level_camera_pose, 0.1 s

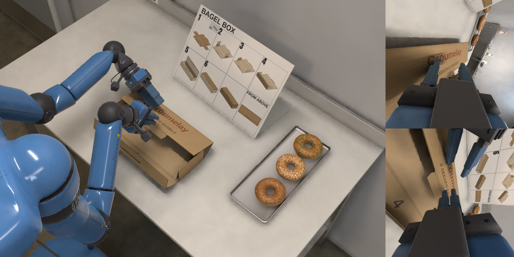R -128 1232 937, 46 74 49, 51 -68 53, 8. L -122 1256 1022, 63 57 -53, 44 -82 -36, 48. Base. Camera 1356, 0 81 59, 100 0 0
R468808484546574549551432553008 L470814506563557447544418464048 B500500500

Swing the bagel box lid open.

R468808484546574549551432553009 L469816506563557447544418463050
